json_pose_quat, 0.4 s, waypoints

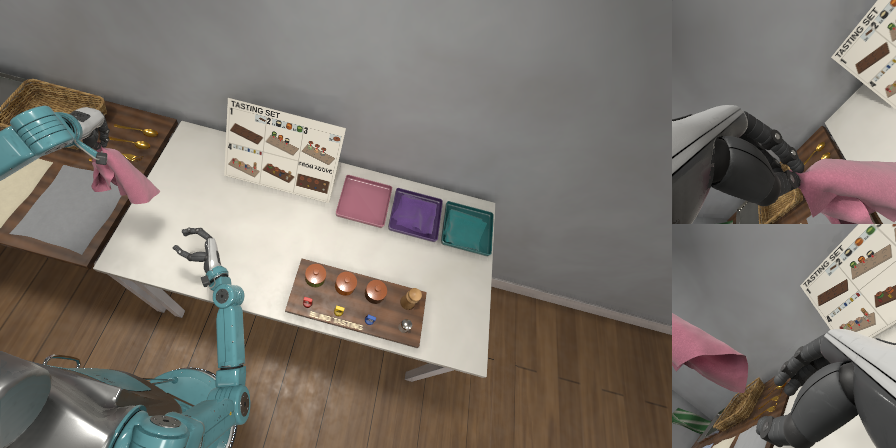R 522 -7 1020, 7 100 0, 100 -7 0, 37, tips 15 21 124, 21 73 125, 4 72 125. L 595 152 1313, 2 27 -96, -98 -16 -7, 0, tips 15 -44 123, 26 -52 125, 3 -53 124. Base. Camera 171 -463 2051, 46 3 -89, 25 -96 10
{"right": {"position": [0.522, -0.007, 1.020], "rotation": [0.482, -0.516, -0.485, -0.516], "gripper": 0.037, "thumb": [0.015, 0.021, 0.124], "index": [0.021, 0.073, 0.125], "middle": [0.004, 0.072, 0.125]}, "left": {"position": [0.595, 0.152, 1.313], "rotation": [0.112, -0.758, 0.637, 0.078], "gripper": 0.000, "thumb": [0.015, -0.044, 0.123], "index": [0.026, -0.052, 0.125], "middle": [0.003, -0.053, 0.124]}, "base": [0.000, 0.000, 0.000]}

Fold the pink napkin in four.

{"right": {"position": [0.523, -0.009, 1.022], "rotation": [0.509, -0.501, -0.467, -0.522]}, "left": {"position": [0.597, 0.144, 1.313], "thumb": [0.018, -0.064, 0.113], "index": [0.020, -0.038, 0.118], "middle": [0.005, -0.047, 0.121]}}
